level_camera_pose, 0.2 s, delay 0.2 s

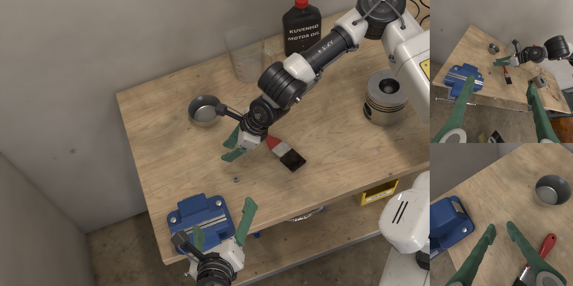R -144 1188 699, -50 86 7, 13 0 99, 27. L -132 987 412, 4 53 85, 88 -43 23, 124. Camera 1279, -13 85 52, 99 15 0
R464797425450586507513500599027 L467747353504553585588457523124

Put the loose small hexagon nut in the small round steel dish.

R467802418449586493487500599035
